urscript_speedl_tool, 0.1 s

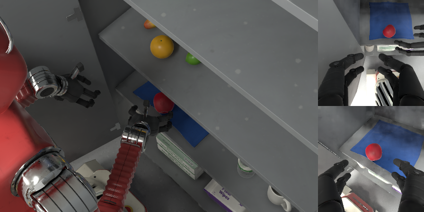R -147 1531 772, 14 72 68, 98 0 -21, 105, tips 18 -61 147, 18 61 146, -18 61 146, -18 -61 146. L -346 1436 821, 39 86 33, 66 -1 -76, 34, tips 18 25 147, 18 -25 146, -18 -25 146, -18 25 146. Camera 2071, -7 88 47, 100 8 0

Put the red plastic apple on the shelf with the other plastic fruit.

speedl(in_tool([0.091, 0.026, 0.178, -0.14, -0.20, 0.13]), a=5) # right
rq_move(42) # right
set_thumb([0.000, 0.000, 0.000]) # right
set_index([0.000, 0.000, 0.000]) # right
set_middle([0.000, 0.000, 0.000]) # right
set_ring([0.000, 0.000, 0.000]) # right
speedl(in_tool([0.002, 0.000, 0.003, 0.00, 0.00, 0.00]), a=5) # left
rq_move(185) # left
set_thumb([0.000, 0.000, 0.000]) # left
set_index([0.000, 0.000, 0.000]) # left
set_middle([0.000, 0.000, 0.000]) # left
set_ring([0.000, 0.000, 0.000]) # left
